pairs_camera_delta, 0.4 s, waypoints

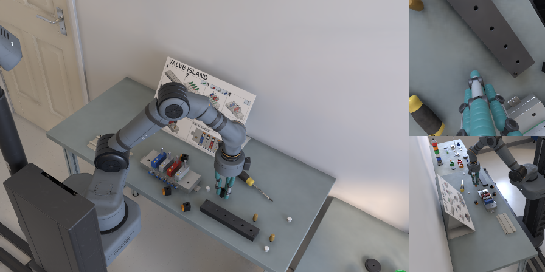R 72 205 1505, -8 72 69, -54 56 -63, 24. Base. Camera 2087, 7 -72 -69

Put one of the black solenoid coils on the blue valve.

position x=-20 y=-61 z=-37 rotation rx=-0.9 ry=+8.8 rz=+8.4 grip=-6 | base forward=+0 left=+0 turn_left=+0.0
